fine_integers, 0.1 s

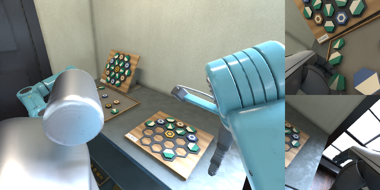R 482 -297 296, 0 0 -100, 100 0 0, 96, tips 15 -12 123, 21 106 124, 4 106 125. L 444 715 24, 0 0 -100, -69 -73 0, 39, tips 15 -19 125, 21 -73 125, 4 -74 125. Base. Camera 199 -374 550, 51 73 -46, 83 -56 3
48158,-29727,29565,22210,22215,-5,9600,1505,-1194,12310,2121,10562,12425,405,10616,12531,44381,71532,2396,-29174,11622,-23,3918,1515,-1919,12464,2119,-7319,12549,401,-7355,12535,0,0,0

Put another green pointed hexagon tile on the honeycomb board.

48157,-29727,29564,22209,22215,-5,9600,1501,-1189,12311,2123,10560,12426,403,10614,12531,44380,71532,2846,-29177,11620,-22,2466,1611,-3310,12247,2092,-6382,12361,411,-6824,12420,-1,6,1
